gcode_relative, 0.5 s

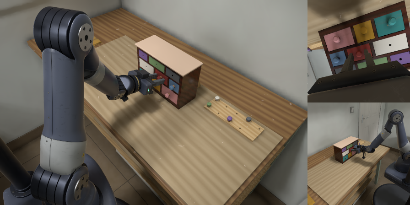R 520 264 123, 92 17 -34, -18 98 0, 34. Base. Camera 116 -354 747, 37 59 -72, 85 -52 1

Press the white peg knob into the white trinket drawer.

G91 G1 X-41.6 Y-38.8 Z6.9 A10.3 B10.8 C-12.2 S33.6
